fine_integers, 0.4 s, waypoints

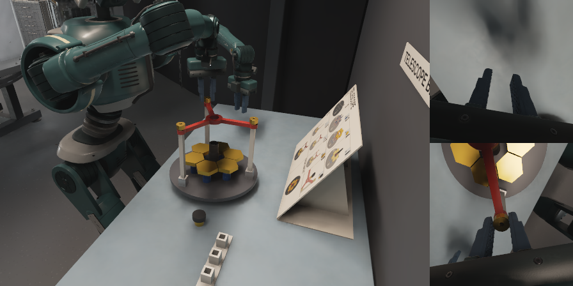R 304 86 1033, 2 -1 -100, -84 -55 -1, 23. L 358 318 910, 0 0 -100, 87 -50 0, 28. Base. Camera 622 -753 1382, -28 82 -50, 94 33 1
30439,8592,103321,27596,-14935,306,2272,35771,31771,91046,-27149,-15773,13,2829,0,0,0

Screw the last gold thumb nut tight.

30481,8678,103312,19033,-25116,315,31,35796,31813,91071,-27151,-15775,13,2829,0,11,0
